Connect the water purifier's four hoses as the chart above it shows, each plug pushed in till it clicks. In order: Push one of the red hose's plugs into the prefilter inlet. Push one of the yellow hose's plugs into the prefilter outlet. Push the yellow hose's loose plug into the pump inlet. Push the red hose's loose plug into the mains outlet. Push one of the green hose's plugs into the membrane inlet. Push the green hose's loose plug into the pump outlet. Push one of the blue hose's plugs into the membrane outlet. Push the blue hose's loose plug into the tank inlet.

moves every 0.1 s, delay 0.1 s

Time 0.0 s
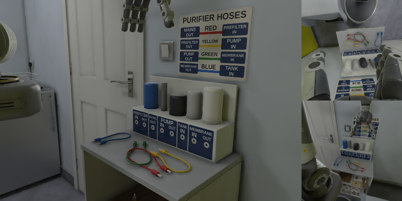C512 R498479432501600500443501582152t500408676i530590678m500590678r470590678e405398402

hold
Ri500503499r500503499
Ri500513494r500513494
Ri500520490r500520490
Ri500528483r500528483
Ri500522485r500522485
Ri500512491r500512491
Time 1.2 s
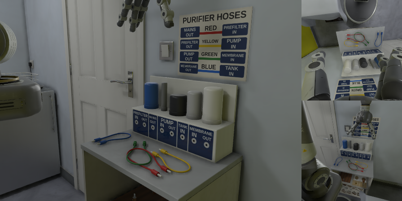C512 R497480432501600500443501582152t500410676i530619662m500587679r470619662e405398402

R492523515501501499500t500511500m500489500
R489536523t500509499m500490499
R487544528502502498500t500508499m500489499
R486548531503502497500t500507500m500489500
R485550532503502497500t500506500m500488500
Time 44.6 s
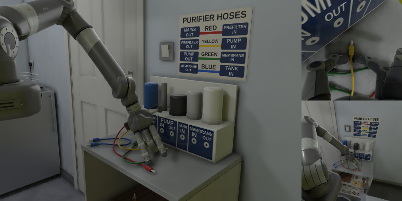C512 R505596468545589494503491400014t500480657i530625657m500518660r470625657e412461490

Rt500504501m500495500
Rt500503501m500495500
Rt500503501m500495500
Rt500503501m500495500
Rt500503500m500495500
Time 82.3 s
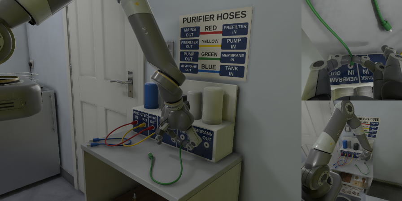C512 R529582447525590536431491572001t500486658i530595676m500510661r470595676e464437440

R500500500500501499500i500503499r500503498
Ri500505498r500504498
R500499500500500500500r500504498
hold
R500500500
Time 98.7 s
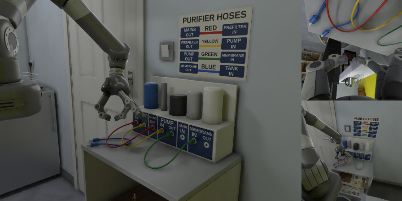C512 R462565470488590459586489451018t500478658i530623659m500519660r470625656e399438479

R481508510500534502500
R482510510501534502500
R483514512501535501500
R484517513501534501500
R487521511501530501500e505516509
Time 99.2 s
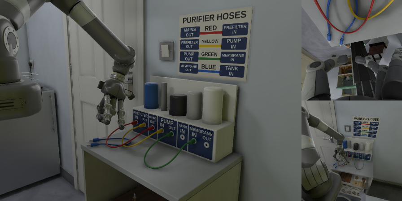C512 R451571477464590476537491408018t500478658i530623659m500519660r470625656e403444483

R491522509501525500500
R496519506500517500500
R500514503500508500500
R501508501501503500500
R500503500
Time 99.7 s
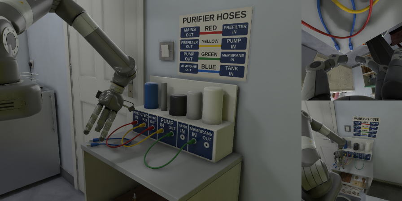C512 R447581481457590490504491401018t500478658i530623659m500519660r470625656e405451486

R500501499
R500501499500500500500
hold
hold
R501508500500498500500
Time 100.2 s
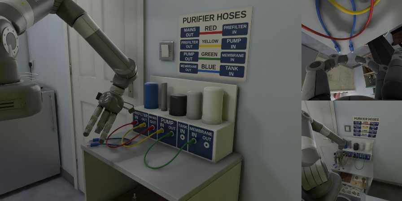C512 R447581481457590491504491400018t500478658i530623659m500519660r470625656e406451486

R501516499500495500500
R502519498500494500500
R502518498500494499500
R501518499
R500518500
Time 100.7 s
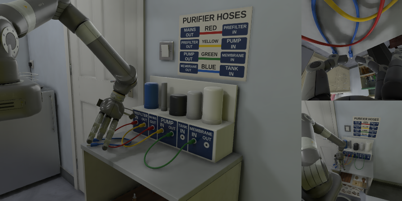C512 R448590480458590487513491401018t500478658i530623659m500519660r470625656e408458490

R500514500501500500500
R500509499
R500504500
hold
hold
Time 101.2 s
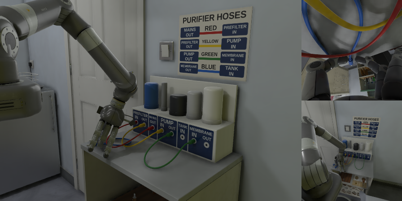C512 R448596480458590487513492401018t500478658i530623659m500519660r470625656e409461491

hold
Rt500503500i500502498m500498500
Rt500505500m500495500
Rt500505500
Rt500504500m500495500
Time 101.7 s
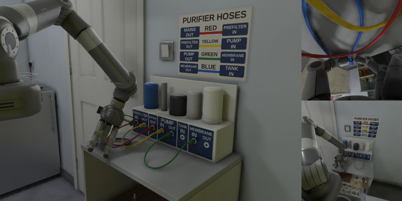C512 R448596480458590487513492401012t500481658i530622659m500516660r470625656e409461491

Rt500504500m500495500
Rm500495500
Rt500504500m500495500
Rt500504500m500495500
Rt500504500m500499500
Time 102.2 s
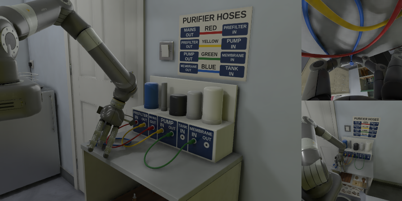C512 R448596480458590487513492401001t500486659i530622660m500510661r470625656e409461491

Rt500502498m500496498r500499501
Rt500505496i500499500m500492495r500495505
Rt500507495i500495504m500487493r500493506
R500500499i500492506r500493506
Ri500493505r500492506
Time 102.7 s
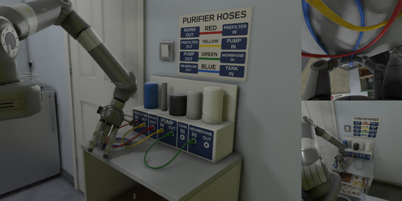C512 R448596480458590487513492401001t500486659i530617663m500510661r470620661e409461491

R499499500i500493505r500492506
R498495501i500494504r500492506
R499489501501499500500r500492505
R502485496501490500500i500498501r500492505
R504484489500479501500r500492505
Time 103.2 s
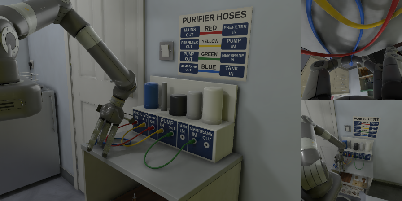C512 R448592480459590486516491402001t500486659i530604672m500510661r470608670e407458489

R507487480500472501500r500492505e494489496
R510492472500469500500e493491497
R512493469500469500500e493490496
R512492470500469500500
R513490471499468500500
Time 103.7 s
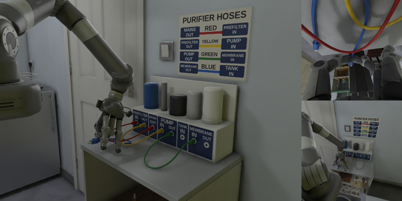C512 R453586466472590467565492424001t500486659i530602674m500510661r470599675e404451487

R514488474499468499500
R515488474499469499500
R515489472499469499500
R516492469500469499500
R517495465500469500500
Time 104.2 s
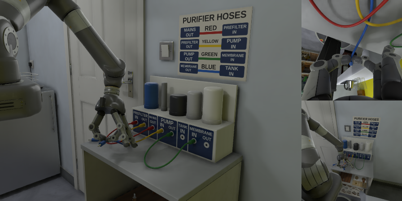C512 R462580451497590457596492475001t500486659i530602674m500510661r470599675e401441481

R521498461499470500500
R525499458499473499500
R529500458500478499500
R531501460500482499500
R532501461500486499500
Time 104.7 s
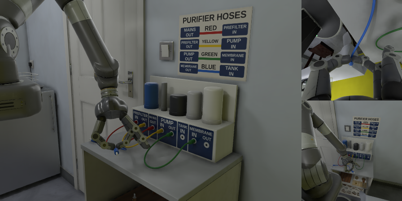C512 R475580430518590461597492525001t500486659i530602674m500510661r470599675e417433472

R532500463500488499500
R532499463500489499500
R533499464500490499500
R533499464500491500500
R533500463500491500500
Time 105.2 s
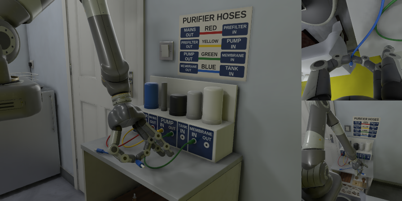C512 R493580410526590466588492546001t500486659i530602674m500510661r470599675e442430457

R534501463500492499500
R536501465500493499500
R538500471501491500500
R541499479501487500500
R540497494500481499500
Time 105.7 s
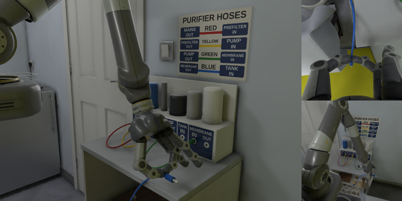C512 R514580392532590471579492561000t500486659i530602674m500510661r470599675e460430435

R538494510500475499500
R532492521500471499500
R523494524501470500500
R518495528501469500500
R515495530501468500500
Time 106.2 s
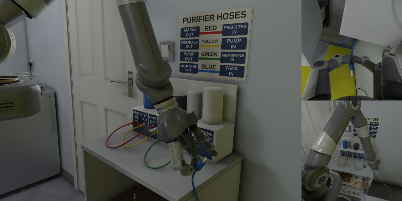C512 R532577401543590493532492594000t500486659i530602674m500510661r470599675e464427418

R511496534501469500500
R508498537501469500500
R503499537501471500500
R500498532502475500500
R497499529502478500500
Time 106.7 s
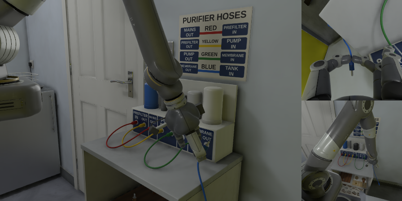C512 R536576419541590515481493598000t500486659i530602674m500510661r470599675e466427398

R497502526501479500500
R498505525501479500500e510523441
R499506523501479500500e511532436
R502509520501478500500e512542439
R504512518501479501500e513548448
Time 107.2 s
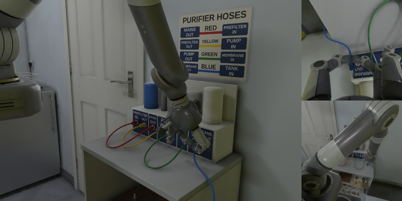C512 R535577432532590530444493582000t500486659i530602674m500510661r470599675e471440369

R506510514501487501500e510535471
R506506509
R504503506
R503502503501500499500
hold
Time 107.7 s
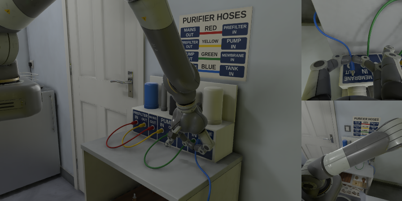C512 R538581438526590535431492572000t500486658i530602674m500510661r470599675e475450363

hold
hold
hold
hold
R499499500
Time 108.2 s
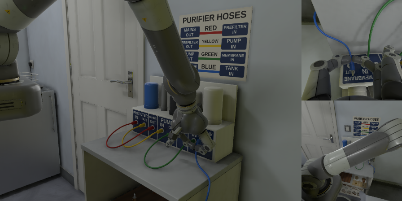C512 R538582438526590535431492572000t500486658i530602674m500510661r470599675e475450363

R498496498
R496492495500499500500
R491486491500494500500
R486482486500488501500
R481484480500484501500
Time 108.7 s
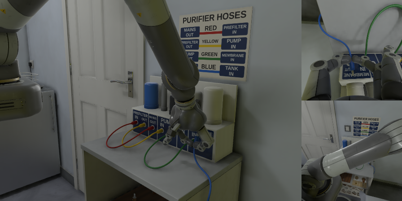C512 R534576434523590537425492566000t500486658i530602674m500510661r470599675e469450354

R478487478501483500500t500507496m500487492r500501499
R475490478501483500500
R473492479500483501500
R473493481500482501500r500498501
R472492484501482501500
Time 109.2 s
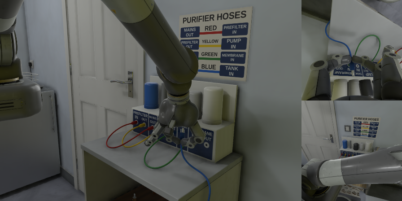C512 R520570422510590543408492538000t500486658i530602674m500510661r470600674e456455335

R470490489501482501500
R467489495500482501500
R466488501500483500500
R467488507500484500500
R470489513500485501500e498497500
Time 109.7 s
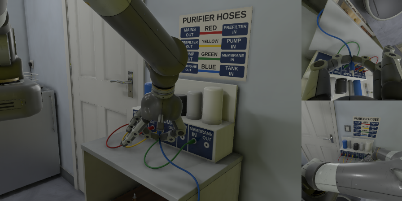C512 R502564420496590544400492506000t500486658i530602674m500510661r470598676e447454328

R473491518500487501500e503498503
R475493521500489501500e506497506
R475495523500490501500e508497508
R475498525500490501500e512499510
R477502525500491501500
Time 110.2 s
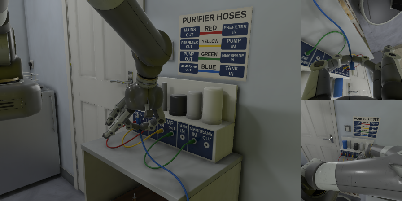C512 R488560431486590541402491484000t500486658i530602674m500510661r470598676e451452332

R478505526500491501500
R477507526500491500500
R478509525500491500500
R479511522501491500500
R482514518501493500500
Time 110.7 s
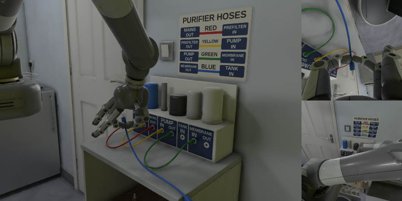C512 R475565445478590538406491467000t500486658i530602674m500510661r470598676e461453341

R487514513500495500500
R491510509t500506497m500491495r500499500
R495505506500499500500
R497502502r500499500
R499501501r500498501
